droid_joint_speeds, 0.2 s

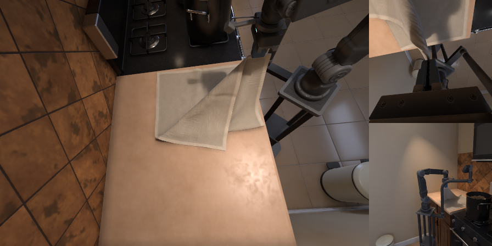R joints 36 -12 110 -1 82 10, 199 -207 254, -1 -1 -100, -72 -69 1, 3. Camera 629 -67 704, -21 -33 -92, -66 74 -12

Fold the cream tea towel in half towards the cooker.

[0.67, 0.07, 0.40, 0.02, -0.48, -0.68, 1.00]
